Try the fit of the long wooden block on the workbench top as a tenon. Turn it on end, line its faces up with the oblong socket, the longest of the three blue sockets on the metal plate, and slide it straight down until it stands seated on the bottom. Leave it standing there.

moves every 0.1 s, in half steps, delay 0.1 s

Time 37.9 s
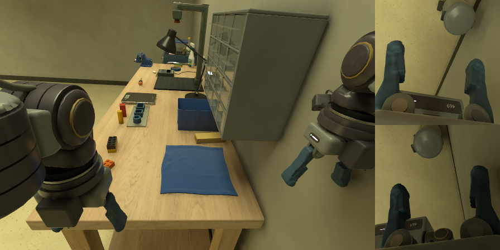C531 R557554299500600500600500504072e547521233 L470569287500600500600500504072e443521225

hold
R500496500 L500496500
R500484500e500484500 L500484500e500484500
R500468500e500466500 L500468500e500466500
R500450500e500450500 L500450500e500450500
R500434500e500446502 L500434500e502444500
R500432500e500444504 L500432500e504444500
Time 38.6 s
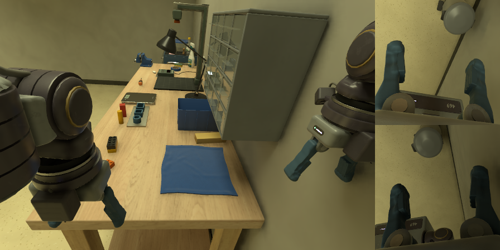C531 R557550299500600500600500504072e547518233 L470565287500600500600500504072e443517225

R500436500e500444502 L500434500e502442500
R500440500e500444502 L500440500e502442500
R500444500e500442500 L500444500e500442500
R500442500e500442500 L500442500e500442500
R500442500e500442500 L500444500e500442500
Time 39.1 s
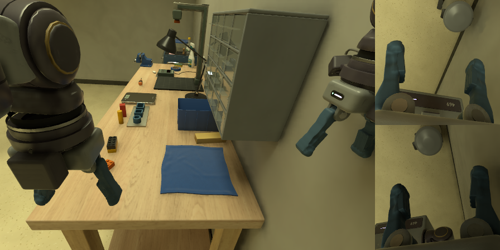C531 R557537299500600500600500504072e547507233 L470553287500600500600500504072e444506225

R500444500e500442500 L500444500e500442500
R500452500e500442498 L500452500e496442502
R500468500e500452496 L500468500e496454502
hold
L500494500
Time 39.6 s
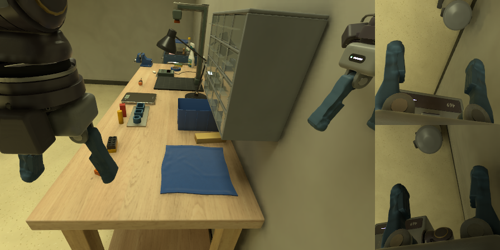C531 R557527299500600500600500504072e547496233 L470543287500600500600500504072e443495225

hold
hold
hold
B501501499
B504508495
B511520488
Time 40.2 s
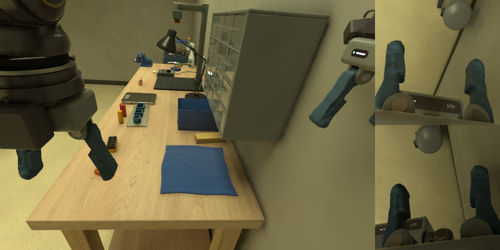C531 R557527299500600500600500504072e547494233 L470542287500600500600500504072e443494226

B519532480
B526542474
B530549470
B531552468
B530551469
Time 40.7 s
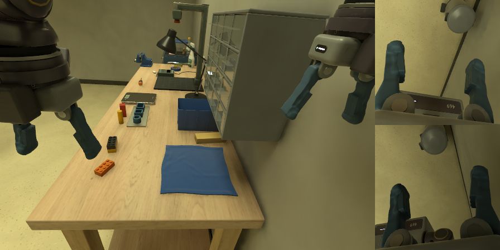C531 R548526303500600500600500497072e533494238 L460542298500600500600500497072e428494239

B527545472
B521536477
B514525484
B507512493
B503504496
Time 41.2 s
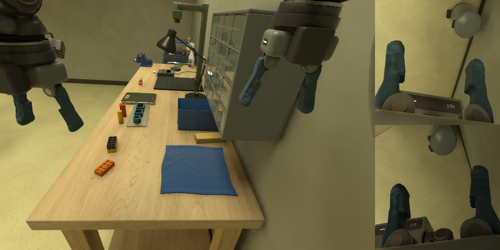C531 R536526310500600500599500487072e515494246 L448542312500600500599500487072e411494256

B502504491
B505510482
B509516474
B513521466
B516526459
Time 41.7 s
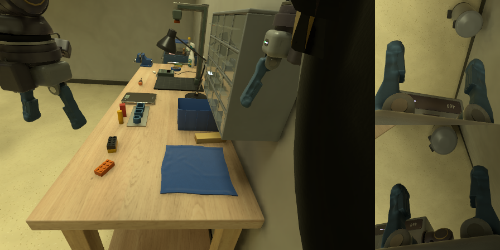C531 R537527308500600500598500483072e512494246 L449542315500600500598500482072e409494261

B518531451
B521534445
B523537439
B525540433
B527543428
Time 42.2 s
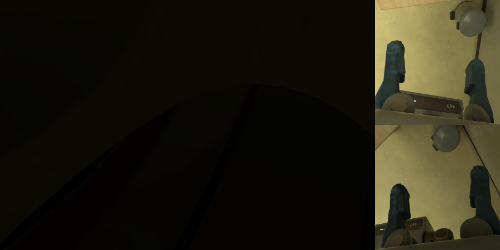C531 R538527303500600500594500465072e503494246 L453542326500600500594500465072e404494280

B529546424
B531548421
B532549418
B533550416
B533551414
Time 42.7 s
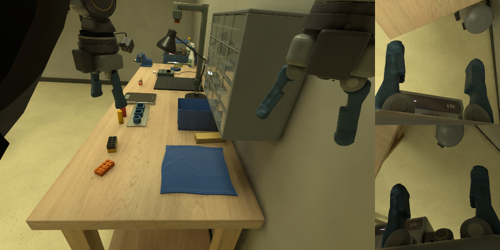C531 R538527295500600500580500440072e489494249 L463542340500600500580500440072e404494310

B533551414
B533551415
B532550417
B531548418
B530547421
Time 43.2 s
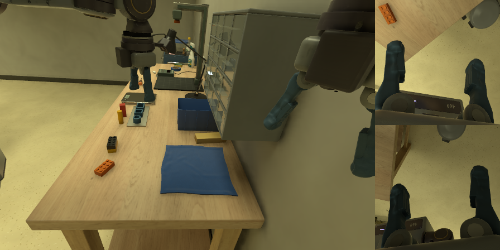C531 R536527285500600500558500418072e475494258 L478542352500600500557500418072e412494341

B529545425
B527543430
B525539434
B522536440
B520532446
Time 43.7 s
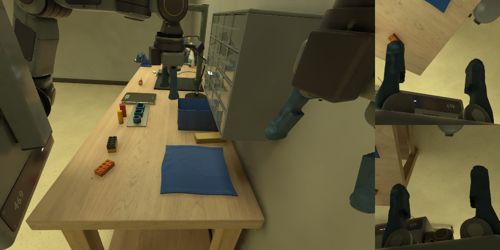C531 R532527278500600500534500406072e465494268 L494542358500600500533500406072e428494365

B517529453
B515525460
B511520468
B508515476
B506510484
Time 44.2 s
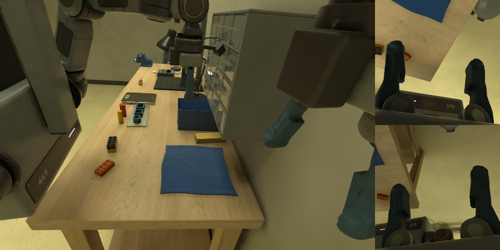C531 R528526275500600500518500402072e461494276 L505542359500600500517500402072e440494378

B503505492
hold
hold
hold
hold
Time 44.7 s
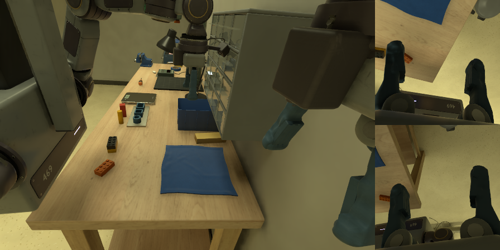C531 R527526274500600500515500401072e461494277 L506542359500600500514500401072e442494380

L495510514
L490522530500500498500
L487540551500500492500
L486556571503500486500
L488570587503500480500
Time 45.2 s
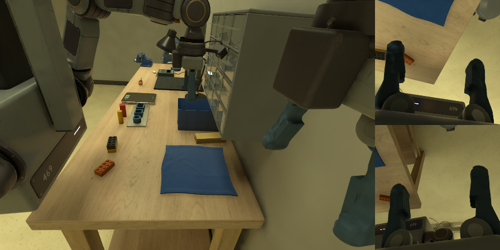C531 R528526274500600500515500401072e461494277 L505545363501600500514500401072e441493383

L493582600505498474500
L499588604506498470500
L505592606506498470500
L511594605506500470500
L517596605506500468500
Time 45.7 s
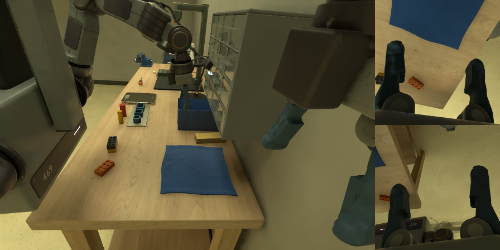C531 R528526274500600500515500401072e461494277 L505560382517598502515500401072e436491397

L521598603506498468500
L525600601506498468500
L529600600506498468500
L533600598508498468500
L537600596508498466500
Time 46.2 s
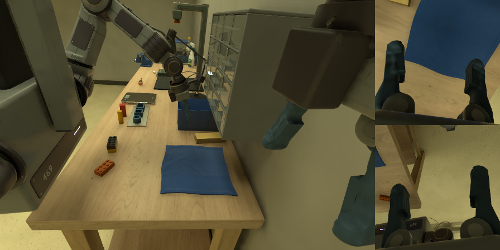C531 R528526274500600500515500401072e461494277 L509580401537593505516499401072e439495409

L541602594508498466500
L547604591508498468500
L550604585505498472500
L550598573505498480500
L547588558
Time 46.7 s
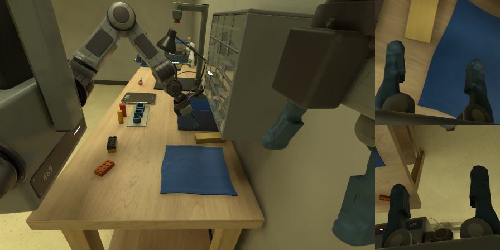C531 R528526274500600500515500401072e461494277 L518600419555583509516500401072e450507421

L540572540
L533554526
L521532513
L512516507
hold
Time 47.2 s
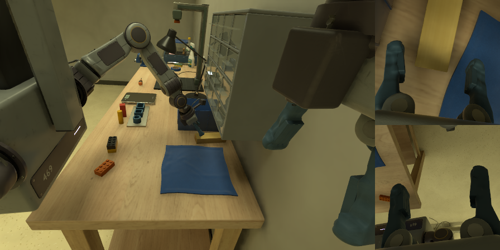C531 R528526274500600500515500401072e461494277 L525613427559580510517500401072e458519425

hold
hold
hold
L512514501
L522528503
L532544504
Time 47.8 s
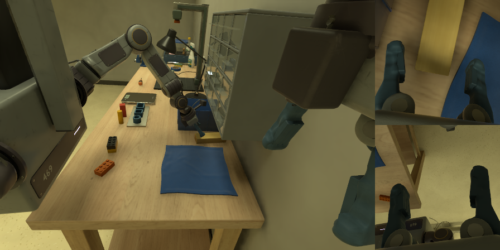C531 R528526274500600500515500401072e461494277 L526614427559580510517500401072e459520425

L538552506500500498492
L536550508
L532542506
L524530503
L516522503
